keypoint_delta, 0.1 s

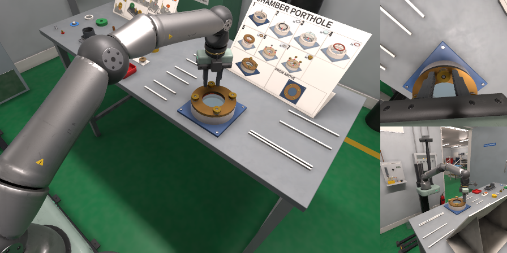R 88 544 672, 0 100 0, 99 0 12, 34. Base. Camera 621, 2 76 65, 100 -2 0

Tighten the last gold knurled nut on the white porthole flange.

R497468495500500501500500501 B500500500
